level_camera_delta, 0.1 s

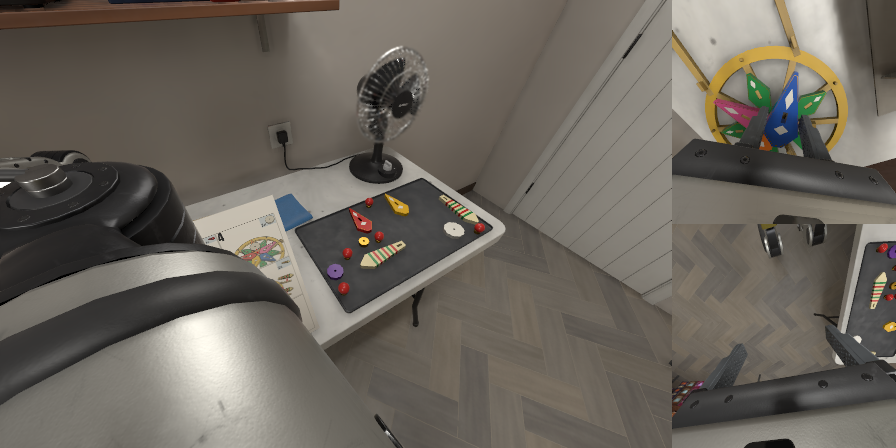R 338 132 56, 0 100 0, -66 0 75, 110. L -473 441 358, 0 100 0, -13 0 -99, 43. Base. Head 49 46. Camera 1271, 0 72 70, 100 0 0

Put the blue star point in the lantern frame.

L500504500500500500490 E500500
